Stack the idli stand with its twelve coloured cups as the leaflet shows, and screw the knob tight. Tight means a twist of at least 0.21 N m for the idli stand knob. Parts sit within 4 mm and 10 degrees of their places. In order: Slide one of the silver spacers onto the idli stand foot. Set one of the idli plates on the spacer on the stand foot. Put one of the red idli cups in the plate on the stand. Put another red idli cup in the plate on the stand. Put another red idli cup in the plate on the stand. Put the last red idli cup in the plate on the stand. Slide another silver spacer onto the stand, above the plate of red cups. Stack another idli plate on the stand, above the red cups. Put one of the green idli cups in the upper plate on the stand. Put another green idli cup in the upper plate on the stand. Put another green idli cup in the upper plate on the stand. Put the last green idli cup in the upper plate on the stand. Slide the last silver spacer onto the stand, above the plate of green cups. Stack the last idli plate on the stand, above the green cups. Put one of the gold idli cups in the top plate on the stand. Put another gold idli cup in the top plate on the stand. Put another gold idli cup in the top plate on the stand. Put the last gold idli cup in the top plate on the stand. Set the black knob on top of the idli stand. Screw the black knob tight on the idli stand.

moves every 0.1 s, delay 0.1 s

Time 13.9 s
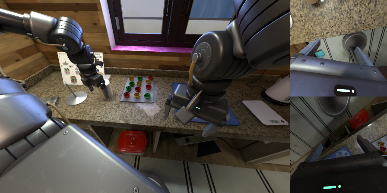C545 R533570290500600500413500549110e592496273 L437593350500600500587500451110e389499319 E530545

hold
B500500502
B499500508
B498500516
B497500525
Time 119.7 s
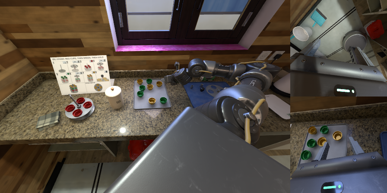C547 R545615407479564574596500528064e621561337 L369592205500600500572500569110e385498149 E457547

R556510512500508500500e520518463
R558510513500508500500e514515467
R557510514500508500500e511513472
R557510513500508500500e509511475
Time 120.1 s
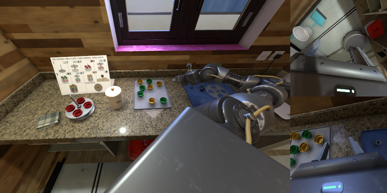C547 R568620412487564576599500517064e629569322 L370592205500600500572500569110e385498149 E457547

R556512511500508500500e507509478
R558513510500508500500e506507480
R559513509500508499500e504506485
R559513509500508499500e503505488
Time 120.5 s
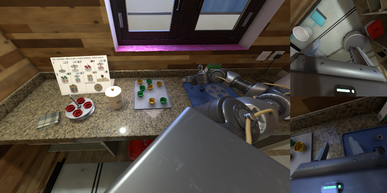C547 R592625417495564576600501506064e632573313 L370592205500600500572500569110e385498149 E457547

R557514509500508500500e501505493
R556515509500508500500e500505496
R553515507500508500500
R543513505500506500500
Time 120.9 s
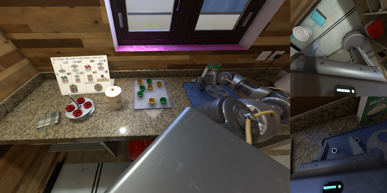C547 R616630421504565576600500495064e633575309 L370592205500600500572500569110e385498149 E457547

R530510504501504500500
R515506502
hold
R500499500
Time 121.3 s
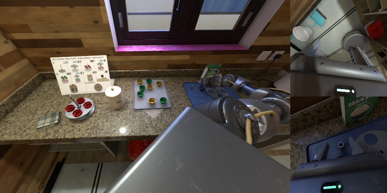C547 R629635423509564576599501488064e633575309 L369592205500600500572500569110e385498149 E457547

hold
hold
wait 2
R499500500
hold
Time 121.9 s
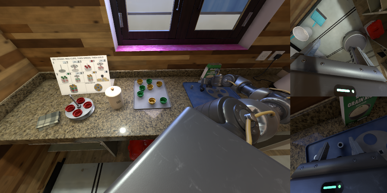C547 R629635423509564576599500488064e633575309 L370592205500600500572500569110e385498149 E457547

hold
hold
R501506503500500500476
R502512505
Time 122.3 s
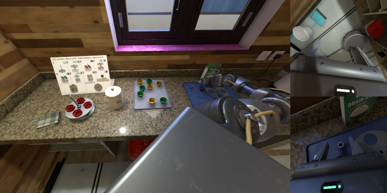C547 R629635423509564576599500488064e633575309 L370592205500600500572500569110e385498149 E457547

R502516505e496507505
R501517502e496509504
R500514499e497508502
R499509499e498505501
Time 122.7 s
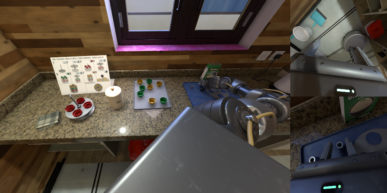C547 R630641425509564576599500488040e631578312 L369592205500600500572500569110e385498149 E457547

R500504499
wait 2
R500500500
hold
R500500500500500500460
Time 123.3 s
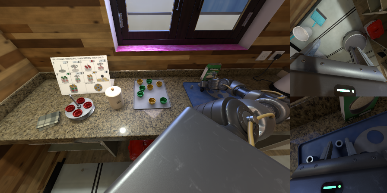C547 R630643425509564576599500488040e631579312 L370592205500600500572500569110e385498149 E457547

hold
hold
hold
hold
hold
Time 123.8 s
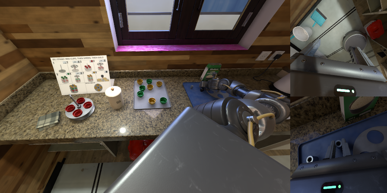C547 R630643425509564576599500488020e631579312 L370592205500600500572500569110e385498149 E457547

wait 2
R500487500
R500475499
R495471499499499500500
R489474498499498500500e503493498
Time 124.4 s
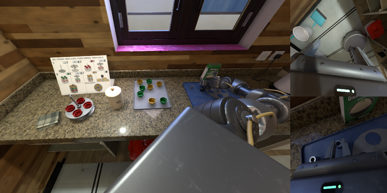C547 R630638424509564576599500488020e632577311 L369592205500600500572500569110e385498149 E457547

R481482498500497500500e502497497
R477489498500497500500e501498498
R483495499
R493498500500499500500
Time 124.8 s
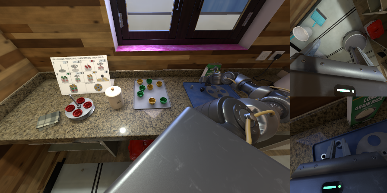C547 R623630423506565576600500492020e633574310 L369592205500600500572500569110e385498149 E457547

hold
hold
hold
hold
R486496499500498500500
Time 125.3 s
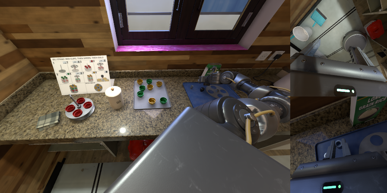C547 R621630423506565576600500493020e633574310 L370592205500600500572500569110e385498149 E457547

R471493497500496500500
R455489495500494500500e499499504
R446488493500493500500e499499505
R442487493500492500500e497496511
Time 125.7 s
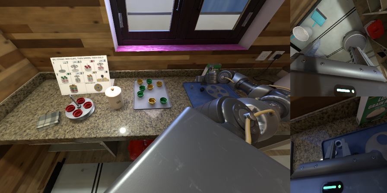C547 R611628422502565576600500497020e633573311 L369592205500600500572500569110e385498149 E457547

R442488492500491500500e497493513
R443489492500491500500e495494516
R443489491500491500500e494494518
R442489491500491501500e492491522
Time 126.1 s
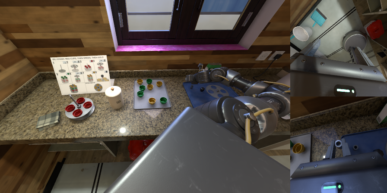C547 R587622419493564576600500509020e632571316 L370592205500600500572500569110e385498149 E457547

R441490490500490501500e489490525
R441491489499490500500e489489528
R441491488500490500500e485488530
R443490486500491500500e483484532
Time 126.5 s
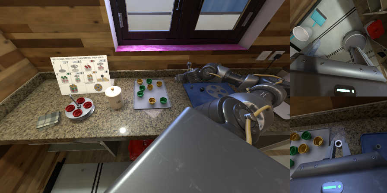C547 R563618414483564575597500522020e627567326 L370592205500600500572500569110e385498149 E457547

R442488484500491500500e479481535
R443487482499491500500
R445488481499492500500
R445488481500493500500
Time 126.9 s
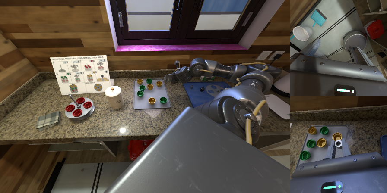C547 R540613408474564572594500534020e619560340 L369592205500600500572500569110e385498149 E457547

R446487482500493500500
R446486482500494500500
R446485481500495500500e442465539
R446485481500495500500
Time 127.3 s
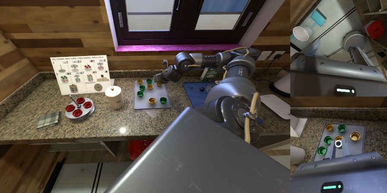C547 R517608400467564569590500543020e602549356 L369592205500600500572500569110e385498149 E457547

R446484481500496500500
R445484481499496500500
R446484481500496499500e423461516
R447485481500496499500e424463507
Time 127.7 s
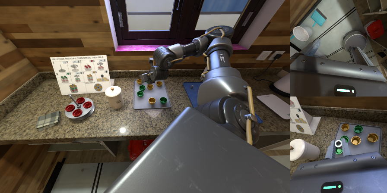C547 R495602392462564567587500549020e574534369 L370592205500600500572500569110e385498149 E457547

R446487480500497500500
R444488478500497500500
R444490477500496500500e433478491
R444492477500495500500e438475484
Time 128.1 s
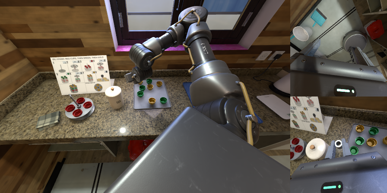C547 R473596383459564565585500553020e543521370 L370592205500600500572500569110e385498149 E457547

R446493477500495501500e444479481
R447494477500495501500e449488481
R446497476500495500500
R446499476500495500500
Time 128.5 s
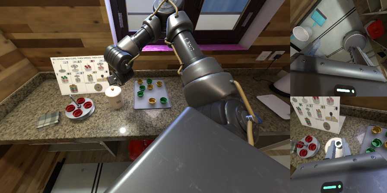C547 R450594374455564562581500559020e519513362 L370592205500600500572500569110e385498149 E457547

R446501475500494500500
R447502475500494500500
R447502475500494501500e462506480
R448503475500494501500e464509480
